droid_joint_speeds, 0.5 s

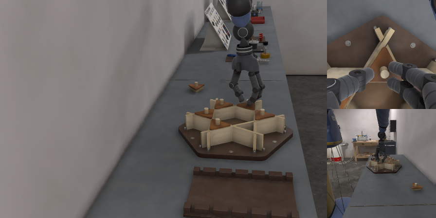R joints 91 42 -111 122 -70 -6 30, 583 -178 103, -6 5 -100, -73 67 8, 23, tips 0 -24 177, 15 21 178, -15 21 178. Torso joints 823. Camera 831 1173 669, 6 -91 -40, -100 -3 -7

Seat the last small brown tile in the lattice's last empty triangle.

[0.08, 0.14, 0.00, -0.02, -0.03, 0.09, -0.08, 0.86, 0.000, 0.002, 0.000, 0.000, 0.000, 0.000, 0.000, 0.000, 0.000, 0.003]
